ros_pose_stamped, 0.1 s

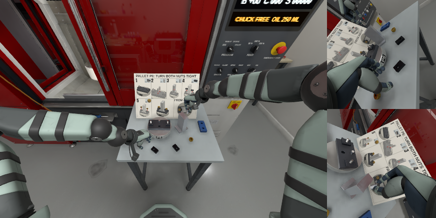R 570 -134 1066, 0 -1 -100, 85 53 -1, 2, tips 13 29 104, 13 48 105, 6 38 53, -9 35 47. L 418 94 966, 0 0 -100, -77 64 0, 36, tips 13 -15 104, 18 -63 105, 3 -64 105, -10 -64 102. Base. Head 0 43. Camera 137 1 1480, 72 0 -69, 0 -100 0
right_pose: {position: {x: 0.5700, y: -0.1337, z: 1.0659}, orientation: {x: 0.486, y: 0.874, z: -0.006, w: 0.002}}
right_gripper: {position: 0.0015}
right_thumb: {thumb_x: 0.0127, thumb_y: 0.0290, thumb_z: 0.1041}
right_index: {index_x: 0.0133, index_y: 0.0483, index_z: 0.1055}
right_middle: {middle_x: 0.0056, middle_y: 0.0379, middle_z: 0.0526}
right_ring: {ring_x: -0.0087, ring_y: 0.0354, ring_z: 0.0475}
left_pose: {position: {x: 0.4179, y: 0.0939, z: 0.9656}, orientation: {x: -0.427, y: 0.904, z: -0.003, w: 0.000}}
left_gripper: {position: 0.0355}
left_thumb: {thumb_x: 0.0128, thumb_y: -0.0154, thumb_z: 0.1042}
left_index: {index_x: 0.0176, index_y: -0.0631, index_z: 0.1050}
left_middle: {middle_x: 0.0035, middle_y: -0.0639, middle_z: 0.1050}
left_ring: {ring_x: -0.0104, ring_y: -0.0644, ring_z: 0.1022}
base: {forward: 0.0000, left: 0.0000, turn_left: 0.000}
head: {pan: 0.001, tilt: 0.758}

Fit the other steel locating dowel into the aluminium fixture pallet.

right_pose: {position: {x: 0.5577, y: -0.0780, z: 1.0685}, orientation: {x: 0.479, y: 0.878, z: -0.007, w: 0.001}}
right_gripper: {position: 0.0000}
right_thumb: {thumb_x: 0.0137, thumb_y: 0.0393, thumb_z: 0.1007}
right_index: {index_x: 0.0154, index_y: 0.0372, index_z: 0.1015}
right_middle: {middle_x: 0.0056, middle_y: 0.0373, middle_z: 0.0532}
right_ring: {ring_x: -0.0086, ring_y: 0.0351, ring_z: 0.0482}
left_pose: {position: {x: 0.4180, y: 0.0940, z: 0.9655}, orientation: {x: -0.427, y: 0.904, z: -0.003, w: 0.000}}
left_gripper: {position: 0.0359}
left_thumb: {thumb_x: 0.0129, thumb_y: -0.0150, thumb_z: 0.1042}
left_index: {index_x: 0.0176, index_y: -0.0625, index_z: 0.1054}
left_middle: {middle_x: 0.0035, middle_y: -0.0641, middle_z: 0.1051}
left_ring: {ring_x: -0.0105, ring_y: -0.0650, ring_z: 0.1022}
base: {forward: -0.0001, left: 0.0000, turn_left: 0.000}
head: {pan: -0.001, tilt: 0.757}
